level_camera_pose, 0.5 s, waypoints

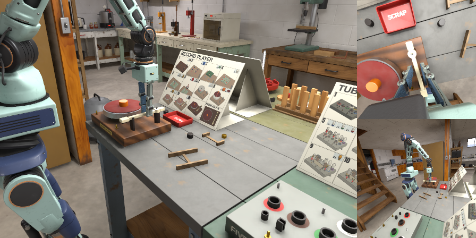R -124 380 955, 0 100 0, 62 0 -78, 26. Base. Camera 487, 0 40 92, 100 0 0
R469595489500600500562500422026 B500500500

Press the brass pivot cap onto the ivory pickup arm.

R489586487500600500562501422026
